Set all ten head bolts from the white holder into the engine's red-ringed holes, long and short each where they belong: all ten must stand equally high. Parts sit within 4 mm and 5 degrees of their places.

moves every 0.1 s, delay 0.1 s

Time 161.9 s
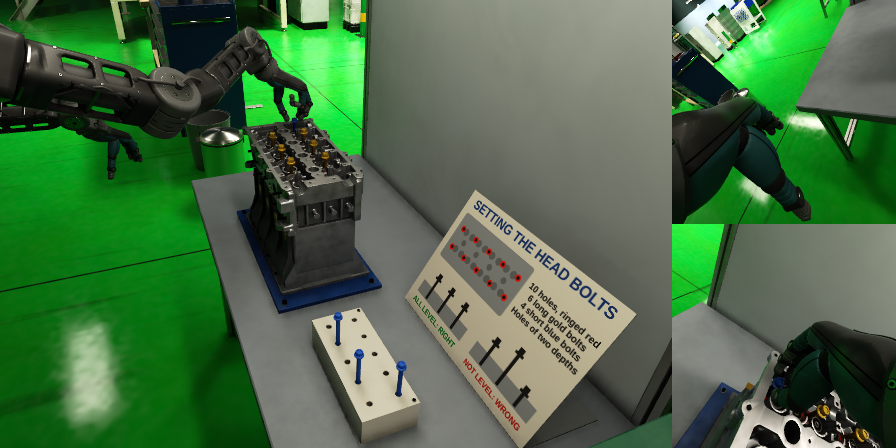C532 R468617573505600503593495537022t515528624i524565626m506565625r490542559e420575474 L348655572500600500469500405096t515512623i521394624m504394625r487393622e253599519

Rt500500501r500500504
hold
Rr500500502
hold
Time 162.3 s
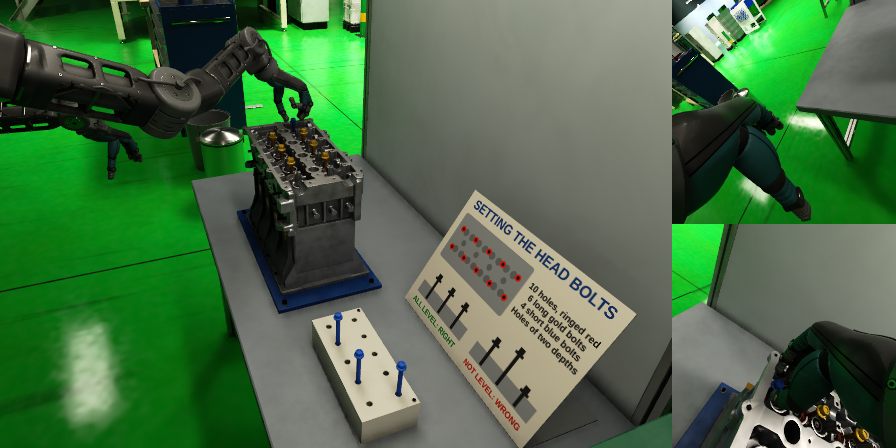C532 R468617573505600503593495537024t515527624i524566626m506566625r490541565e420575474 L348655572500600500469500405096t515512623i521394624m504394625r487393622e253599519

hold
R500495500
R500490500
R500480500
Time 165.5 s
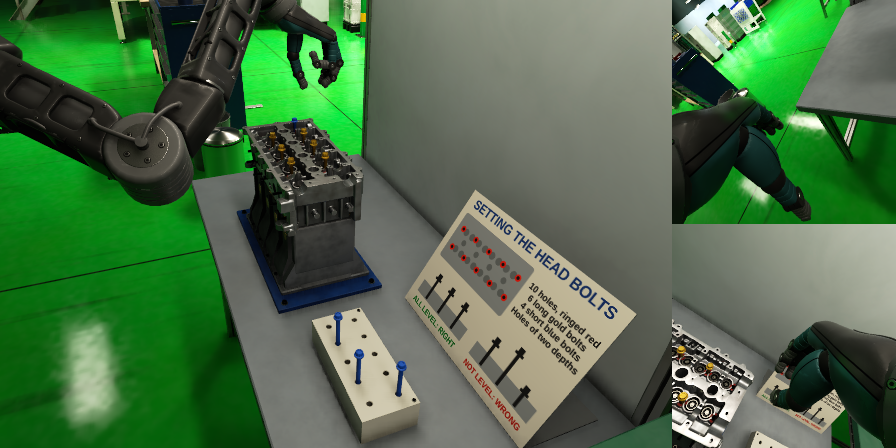C532 R487567482502600501593498537024t515528625i524566626m506566625r490540566e436572403 L348655572500600500469500405096t515512623i521394624m504394625r487393622e253599519

R509521455
R508529458
R507535462e474525483
R507538466499500501500
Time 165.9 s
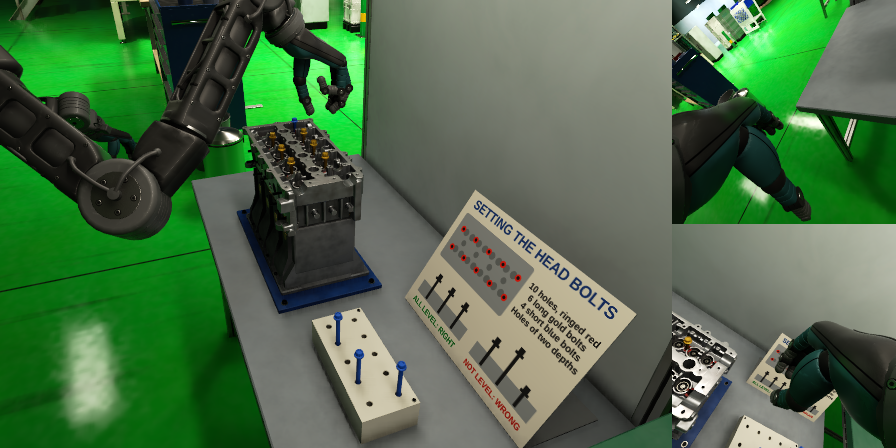C532 R491574463501600501593499537024t515528625i524566626m506566625r490540566e427584398 L348655572500600500469500405096t515512623i521394624m504394625r487393622e253599519

R507540469
R507541470
R507543470
R507543470
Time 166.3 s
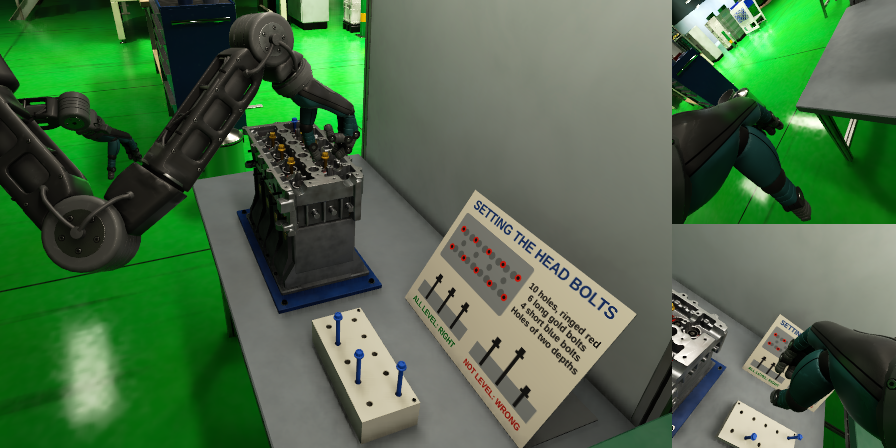C532 R494590450500600500593500537024t515528625i524566626m506566625r490540566e416593392 L348655572500600500469500405096t515512623i521394624m504394625r487393622e253599519

R506543472
R506544474e475510490
R505545476
R504547479
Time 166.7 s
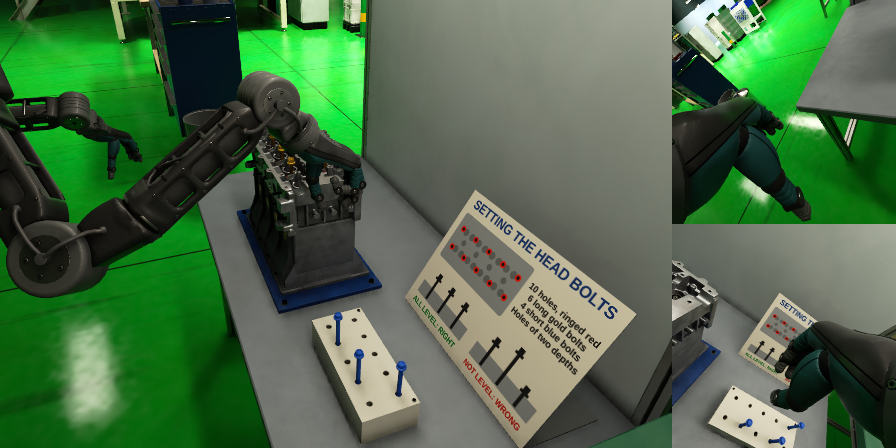C532 R496606439500600500593500537024t515528625i524566626m506566625r490540566e405600388 L348655572500600500469500405096t515512623i521394624m504394625r487393622e253599519

R503549483
R502551486
R502552490
R502552493
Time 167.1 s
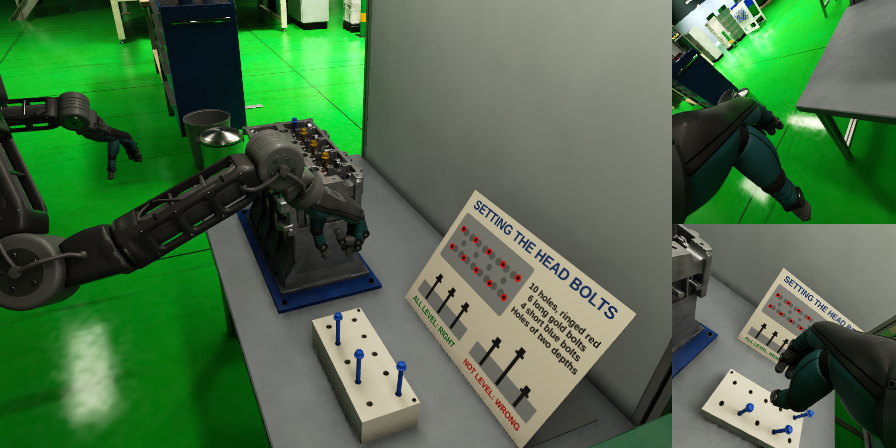C532 R498628431500600500593500537024t515528625i524566626m506566625r490540566e396603386 L348655572500600500469500405096t515512623i521394624m504394625r487393622e254599519

R501549496
R500546498
R499540499
R499533499
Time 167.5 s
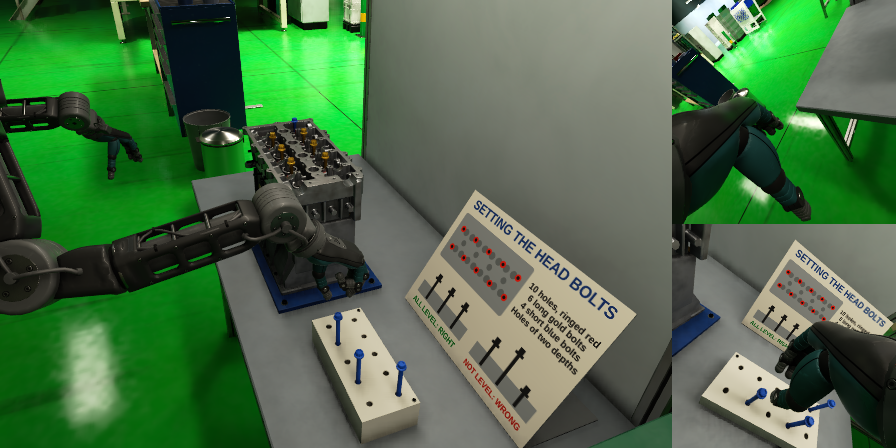C532 R498648428500600500593500537024t515528625i524566626m506566625r490540566e392607389 L348655572500600500469500405096t515512623i521394624m504394625r487393622e254599519

R500524500
R500517500
R500510500
hold
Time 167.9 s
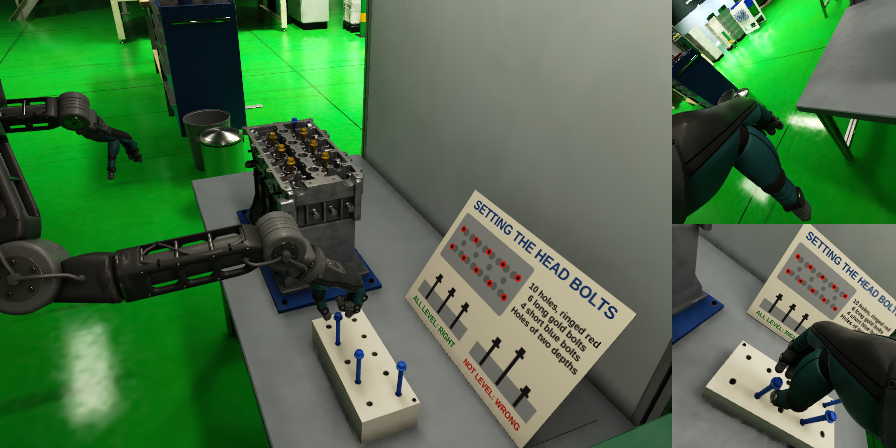C532 R498659428500600500593500537024t515528625i524566626m506566625r490540566e391608391 L348655572500600500469500405096t515512623i521394624m504394625r487393622e254599519

hold
hold
R500500500t500506500i500495500m500495500
R500501501
Rt500506500i500494500
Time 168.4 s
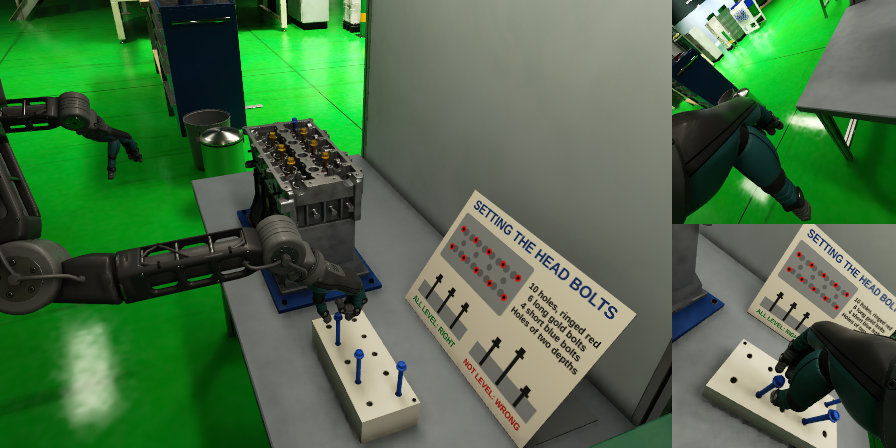C532 R498660428500600500593500537022t515529625i524565626m506565625r490540566e391608391 L348655572500600500469500405096t515512623i521394624m504394625r487393622e254599519

Rt500506500i500494500m500495500
Rt500506500i500494500m500495500
Rt500501499i500499499
Rt501505498i499497499m500499499
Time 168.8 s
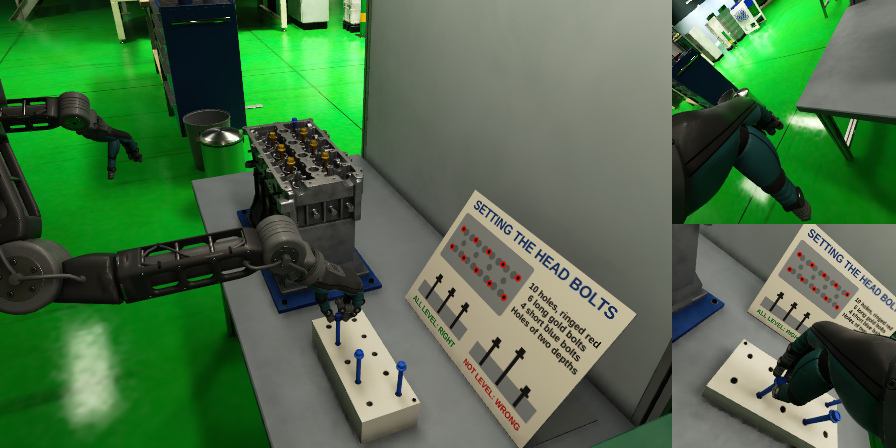C532 R498660429500600500593500537010t515535625i524558626m506559626r490540566e391608391 L348655572500600500469500405096t515512623i521394624m504394625r487393622e254599519

Rt501510496i499496498m500498498r500500498
Rr500500497
Rt501508498
Ri499496499r500500497
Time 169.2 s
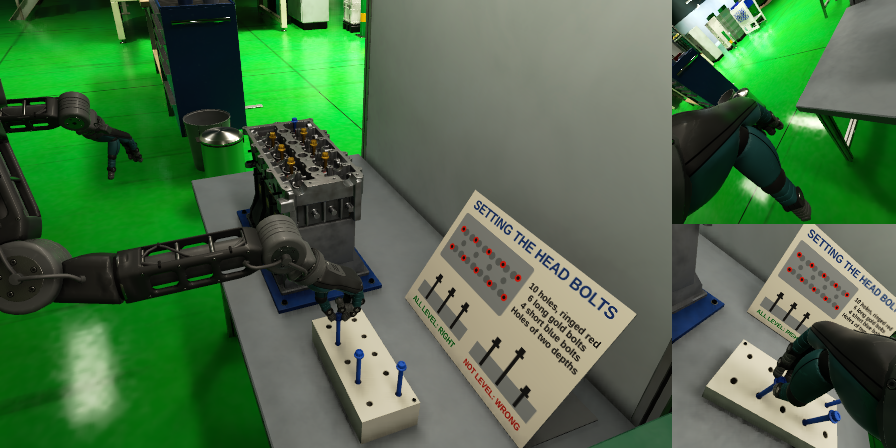C532 R498660429500600500593500537006t515537624i524557625m506559625r490541564e391608391 L348655572500600500469500405096t515512623i521394624m504394625r487393622e254599519

Rt501507498i499495499m500497499r500500497
Rt501508498
Rr500501498
Rr500501498
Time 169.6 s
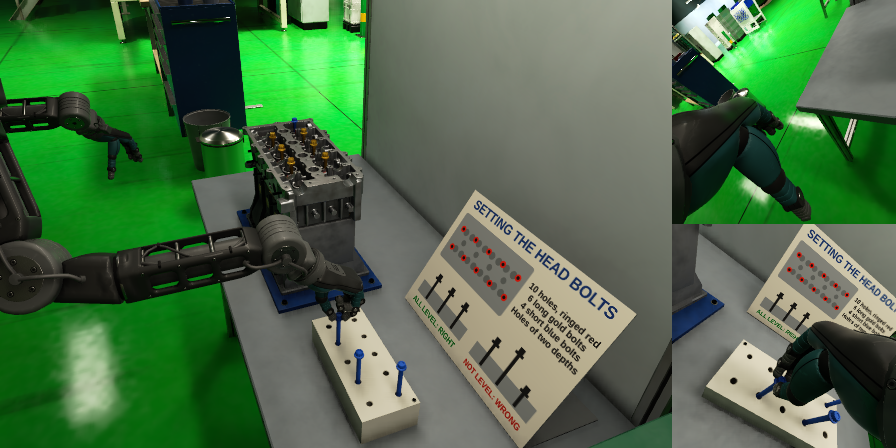C532 R498660429500600500593500537006t515537624i524557626m506559625r490541561e391608391 L348655572500600500469500405096t515512623i521394624m504394625r487393622e254599519

hold
Rt501510497i499494498m500495498r500501498
R500497500t501511497i499493498m500494498
R500492500t501512496
R501483500t501514495i498492497m500493497r500501499
